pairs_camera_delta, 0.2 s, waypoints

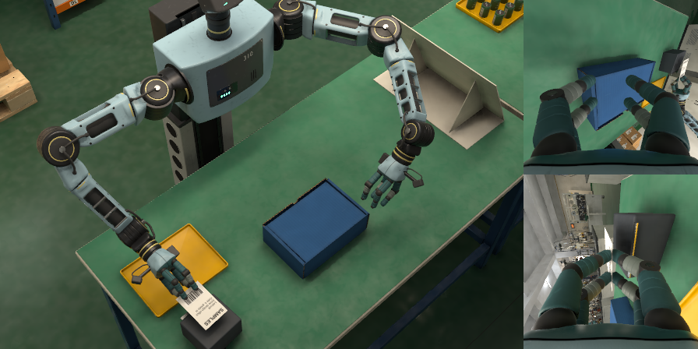R -191 304 1761, 70 68 -21, -17 45 88, 0, tips 19 -4 130, 19 5 131, -19 6 130, -19 -4 131. L 315 67 1887, -45 80 39, -60 5 -80, 39, tips 18 28 131, 19 -28 131, -19 -28 132, -19 28 131. Base. Camera 2500, -1 -61 -80

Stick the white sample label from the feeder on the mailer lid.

R: position x=+4 y=-5 z=-4 rotation rx=+0.0 ry=+0.0 rz=-0.1 thumb thumb_x=+0 thumb_y=+23 thumb_z=-15 index index_x=+0 index_y=-38 index_z=-30 middle middle_x=+0 middle_y=-34 middle_z=-27 ring ring_x=+0 ring_y=+35 ring_z=-28 | L: position x=+0 y=+0 z=+0 rotation rx=+0.0 ry=+0.0 rz=+0.0 grip=-1 thumb thumb_x=+0 thumb_y=+0 thumb_z=+0 index index_x=+0 index_y=+0 index_z=+0 middle middle_x=+0 middle_y=+0 middle_z=+0 ring ring_x=+0 ring_y=+0 ring_z=+0 | base forward=+0 left=+0 turn_left=+0.0
